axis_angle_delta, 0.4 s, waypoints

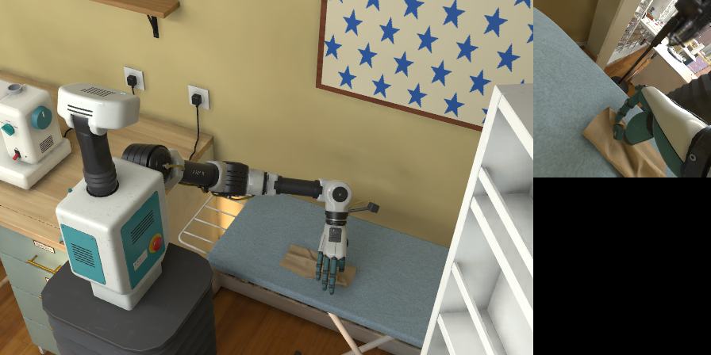R -426 -441 62, -7 -2 -100, -27 96 0, 53, tips 15 29 123, 21 48 121, 4 147 108, -17 140 103, -36 120 88. Camera -783 784 1490, 33 -68 -65, -90 -44 1

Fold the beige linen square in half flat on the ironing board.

position: -0.1 0.4 -0.9; rotation: -0.31 0.94 -0.13 4.1; gripper: 5.4; thumb: 0.0 -0.2 0.1; index: 0.0 0.0 0.0; middle: 0.0 -0.1 0.1; ring: 0.0 0.0 0.0; little: 0.0 0.0 0.0
